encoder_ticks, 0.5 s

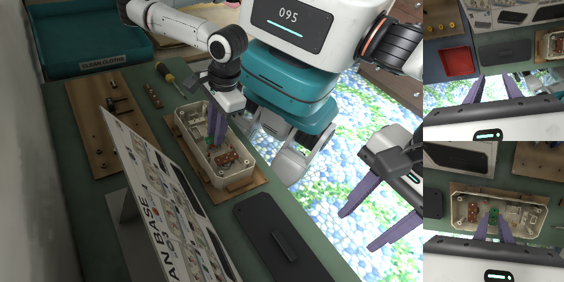R joints 87 15 -84 108 -92 95 -68, 360 -4 56, 0 1 -100, -32 -95 -1, 25. L joints 115 64 -95 98 103 -105 16, 438 360 189, 0 0 -100, -33 -94 0, 50. Torso joints 285. Base. Camera 765 289 583, -54 -40 -74, -67 74 9
3032,2224,1091,3281,1006,3133,1269,25,3353,2774,965,3162,3223,850,2232,50,285,0,0,2048

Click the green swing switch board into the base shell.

3030,2225,1089,3280,1003,3131,1268,0,3353,2774,965,3162,3223,850,2232,50,285,0,0,2048
